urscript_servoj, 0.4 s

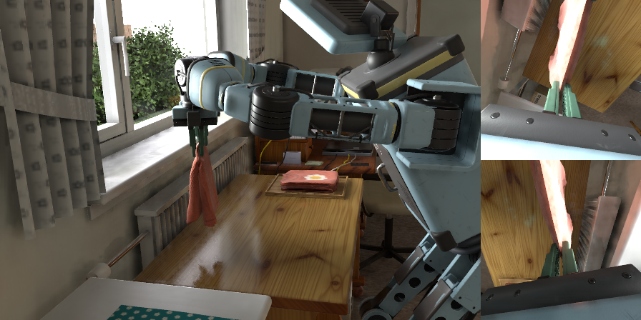R joints 128 15 -87 66 98 -99 -42, 601 -91 296, 0 1 -100, 100 6 0, 7. L joints 124 8 -78 62 90 -103 -33, 596 43 297, 0 -2 -100, -100 -4 0, 8. Torso joints 396. Base. Camera 409 1270 586, 6 -97 -25, -100 -5 -5
servoj([2.2404, 0.2676, -1.5223, 1.1486, 1.7058, -1.7232, -0.7320]) # right
rq_move(238) # right
servoj([2.1600, 0.1466, -1.3591, 1.0832, 1.5688, -1.8015, -0.5771]) # left
rq_move(237) # left
set_torso([0.396])
set_base([0.000, 0.000, 0.0000])

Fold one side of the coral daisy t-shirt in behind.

servoj([2.2416, 0.2687, -1.5214, 1.1475, 1.7059, -1.7252, -0.7251]) # right
rq_move(244) # right
servoj([2.1605, 0.1417, -1.3594, 1.0733, 1.5676, -1.8010, -0.5909]) # left
rq_move(241) # left
